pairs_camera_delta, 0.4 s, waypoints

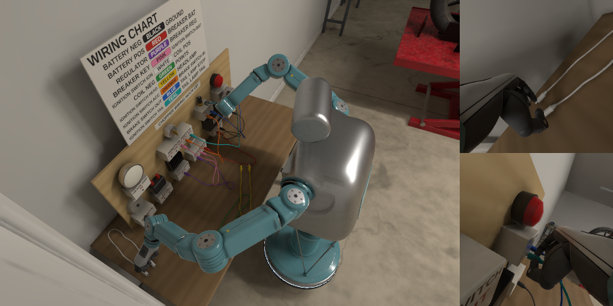R -20 -280 1378, -13 13 98, 38 -91 17, 0, tips 18 35 106, 19 57 108, 7 45 63. L -321 446 1071, 11 64 76, 61 -65 46, 10, tips 18 -29 106, 18 -65 108, 6 -44 74. Base. Camera 1927, -6 -62 -78

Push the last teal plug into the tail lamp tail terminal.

R: position x=-9 y=-3 z=+4 rotation rx=+0.0 ry=-0.1 rz=-0.1 grip=-1 thumb thumb_x=+3 thumb_y=+20 thumb_z=-12 index index_x=+5 index_y=-20 index_z=-14 middle middle_x=+0 middle_y=+0 middle_z=+0 | L: position x=-1 y=+0 z=+1 grip=-1 thumb thumb_x=+0 thumb_y=+0 thumb_z=+0 index index_x=+0 index_y=+0 index_z=+0 middle middle_x=+0 middle_y=+0 middle_z=+0 | base forward=+0 left=+0 turn_left=+0.0
